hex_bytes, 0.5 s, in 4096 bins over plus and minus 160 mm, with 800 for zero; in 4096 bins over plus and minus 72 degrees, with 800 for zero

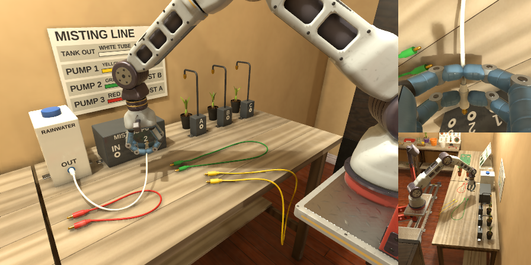R -176 367 658, 5 100 4, -99 5 -15, 0, tips 18 -8 132, 18 5 132, -18 11 130, -18 -13 131. Base. Camera 443, -1 42 91, 100 2 0

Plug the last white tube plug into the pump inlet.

807B319857AB7EC51AFFF80081B7DA8007D87C08007D87CC8008267D1800800800
